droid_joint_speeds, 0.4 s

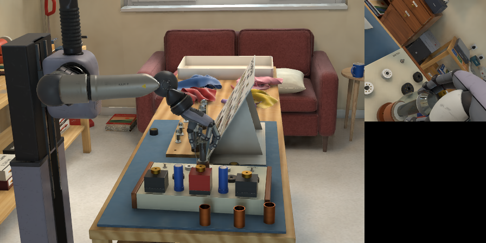R joints 151 75 31 97 -87 -54 17, 521 -372 157, 0 0 -100, 100 0 0, 35, tips 12 14 105, 19 62 105, 6 61 105, -8 36 47. Torso joints 732. Base. Camera 669 -1846 718, -13 94 -31, 99 13 -3

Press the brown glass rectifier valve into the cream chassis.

[-0.05, -0.02, 0.00, -0.03, 0.04, 0.06, -0.01, 0.76, 0.000, 0.000, 0.000, 0.000, 0.000, 0.000, 0.000, 0.000, 0.000, 0.000, 0.000, 0.000, 0.000, 0.000, 0.000, 0.000]
